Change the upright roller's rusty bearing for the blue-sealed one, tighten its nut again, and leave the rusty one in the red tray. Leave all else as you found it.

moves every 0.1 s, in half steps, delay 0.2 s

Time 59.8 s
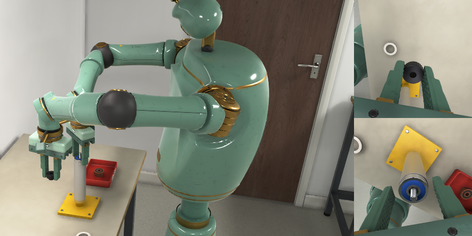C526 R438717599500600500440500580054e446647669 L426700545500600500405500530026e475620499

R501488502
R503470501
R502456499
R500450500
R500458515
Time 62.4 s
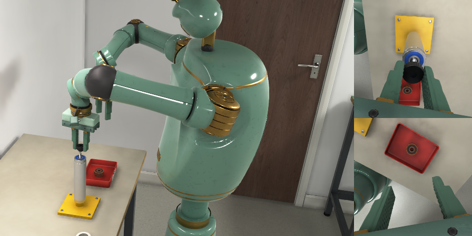C526 R450700653499600499440500580054e473637721 L438706598500600500405500530026e462620537

L499514503
L501514502
L500514500
L500516500
L498514501
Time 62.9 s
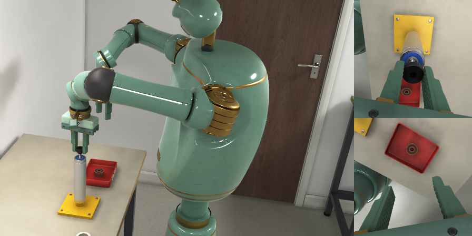C526 R450700653499600499440500580054e473637721 L438709599501600500405501530026e462622539

hold
L498500501
hold
hold
L498498501501518502500
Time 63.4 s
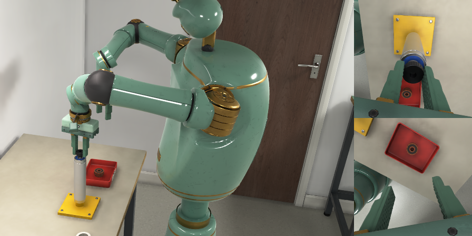C526 R450700652499600500440500580054e473637721 L438712599501600500405501530026e461624539

L497498499501540502500
L498500501500574500500
L498500501500604500500
L498500501501618502500
L496500502502620499500
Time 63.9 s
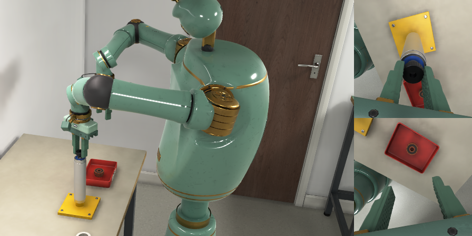C526 R450700653499600499440500580054e473637721 L438712599501600500425501566026e461626537

L496500502500622500500
L496500502501620502500
L496500502501620502500
L498500501500620500500
L498500501502622499500
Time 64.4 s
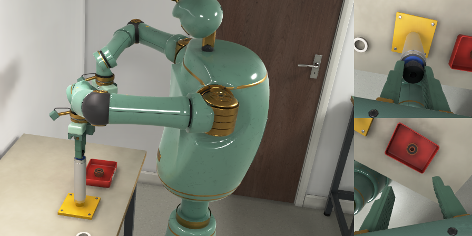C526 R450700652499600499440500580054e473637721 L438712599500600499526501597026e461636533

L498500501502620499500
L498500501500620500500
L496500502501620502500
L496500502502620499500
L496500502500622500500
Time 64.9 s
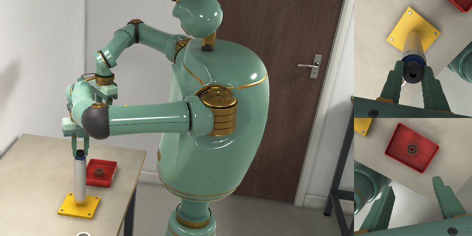C526 R450700652499600499440500580054e473637721 L438712599500600499600500507026e461646531

L497500504501620502500
L499500503503620501500
L499500503502620499500
L499502503500620500500
L499502503501622502500
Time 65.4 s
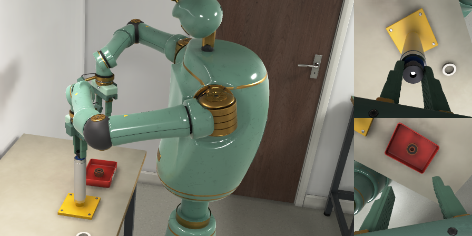C526 R450700652499600500440500580054e473637721 L438712599500600500549500413026e463654531

L499502503501622502500
L499502503500622500500
L499502503502620499500e510534507
L499502503502622499500
L499500503501620502500
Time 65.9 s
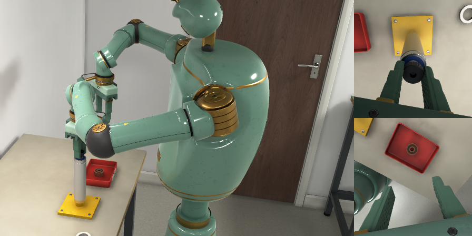C526 R450700652499600500440500580054e473637721 L438712599500600500452500412026e464659532

L498500501503620501500
L498500501502612499500
L498500501500572500500
hold
L496500502500506500500
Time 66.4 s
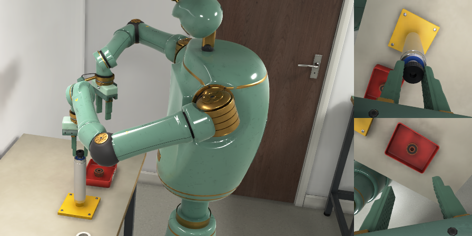C526 R450700652499600499440500580054e473637721 L438712599500600500400500501026e466667533

hold
hold
L498500501500500500514
L498500501500500500512
hold
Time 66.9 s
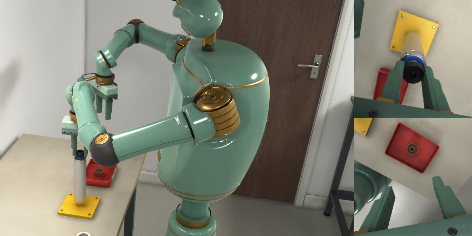C526 R450700652499600500440500580054e473637721 L438712599500600500400500504026e467667534

L500500500
L502500499500492500500
L502498499500450500500e499496498
L499496498500404500500
R500500500 L500498500500384500500
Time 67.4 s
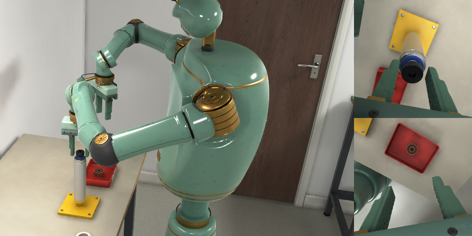C526 R450700653499600499440500580054e473637721 L438712599501600500401501488038e466667534

L502500499500382500500
L502498499500380500500
L500498500500380500500
L500498500500380500500
L502498499500382500500
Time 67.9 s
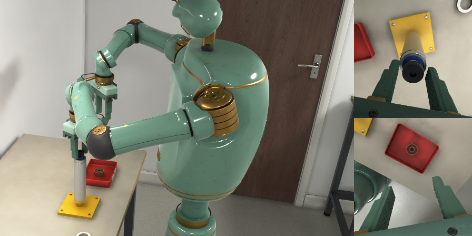C526 R450700653499600499440500580054e473637721 L438712599500600500467500405038e464659532

L502498499500382500500e495478498
L502498499500382500500
L503500501500382500500
L501498502500382500500
L500498500500380500500
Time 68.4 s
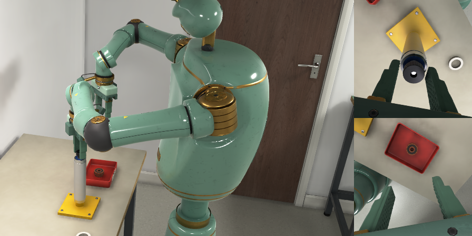C526 R450700653499600499440500580054e473637721 L438712599499600500562501422038e463654531

L502498499500380500500
L502498499500382500500
L502498499500382500500
L500500500500382500500
L500500500502380499500
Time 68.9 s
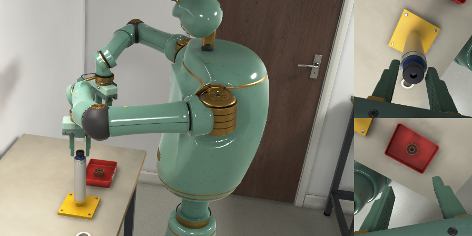C526 R450700653499600500440500580054e473637721 L437712599499600499594501533038e461643532

L502500499502382499500
L502498499500382500500
L500498500500380500500
L500498500502382499500
L502498499500382500500
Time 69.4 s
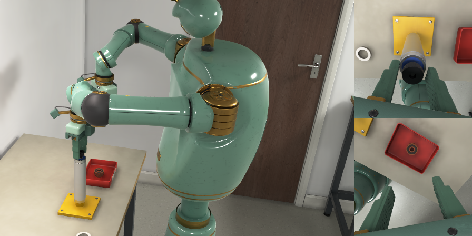C526 R450700653499600500440500580054e473637721 L437712599500600500510500600038e461635534

L502500499500390500462
L500500500500432500500
L501500502502476499500
hold
L501500502500508500500
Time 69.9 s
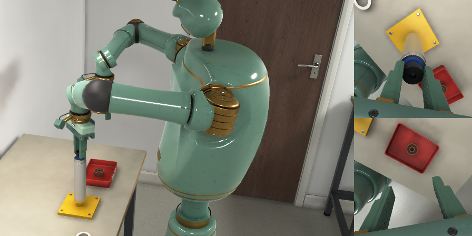C526 R450700652499600500440500580054e473637721 L438712598500600500439501579026e461629536

L501500502500550500500
L501500502500596500500
L501500502500618500500
L499500503500622500500
L499500503500622500500
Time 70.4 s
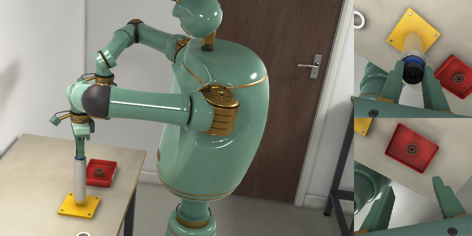C526 R450700652499600499440500580054e473637721 L437712599500600500493500600026e461634534

L499498503500622500500
L499498503500620500500
L499498503500620500500
L499498503500622500500
L498498501500622500500
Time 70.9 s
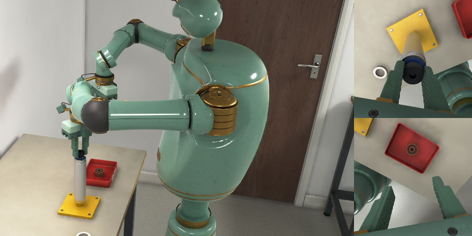C526 R450700652499600500440500580054e473637721 L437712599500600499581500559026e461641532

L498498501500622500500
L498498501500620500500
L498498501502620499500
L498498501502620499500
L496498502500622500500
